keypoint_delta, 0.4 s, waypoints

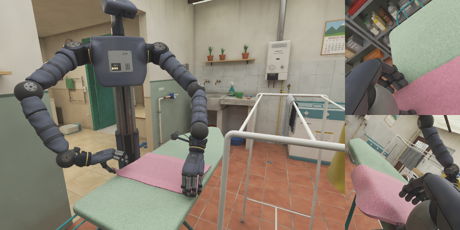R -257 412 758, 55 79 26, 72 -61 34, 53, tips 15 12 124, 21 80 125, 4 80 125, -13 80 122, -28 88 110. L 50 426 593, 0 100 0, 35 0 94, 44, tips 15 -12 125, 21 -70 125, 4 -72 125, -12 -71 122, -28 -72 109. Camera 1323, -1 23 97, 100 3 0

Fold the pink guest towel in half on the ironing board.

R508494495503494502486512494t500506500i500492500m500492500r500492500l500502499 L500502500493500480507499518t500498500i500508500m500507500r500508500l500508500
